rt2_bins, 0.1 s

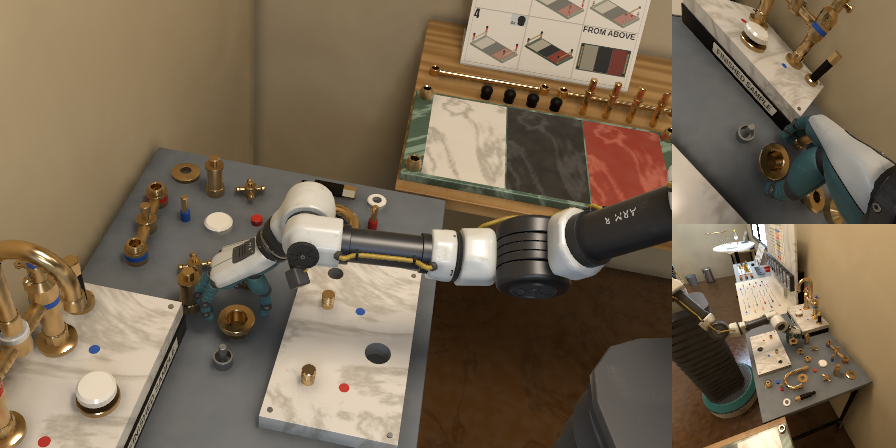R 524 -437 48, 0 0 -100, 100 0 0, 70, tips 15 4 125, 24 89 125, 6 89 125, -10 40 66, -21 39 60. Base. Camera 504 299 938, -12 -72 -69, -99 9 8

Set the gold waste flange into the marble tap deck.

0 128 128 125 128 128 128 70 128 128 128 128 128 128 128 128 128 128 128 128 128 128 128 128 128 128
